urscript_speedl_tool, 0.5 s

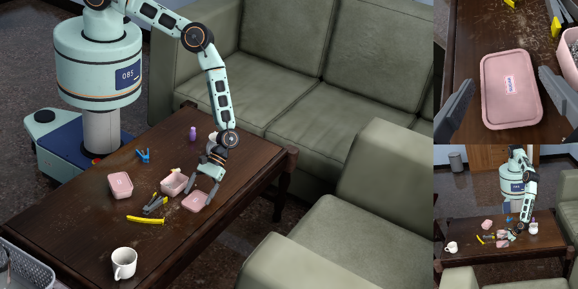R 46 1250 1449, -41 68 -61, -83 0 56, 80. Camera 1696, 5 58 82, 100 -9 0

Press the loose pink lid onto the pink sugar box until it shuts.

speedl(in_tool([-0.008, -0.001, 0.008, 0.00, 0.00, 0.00]), a=5)
rq_move(58)
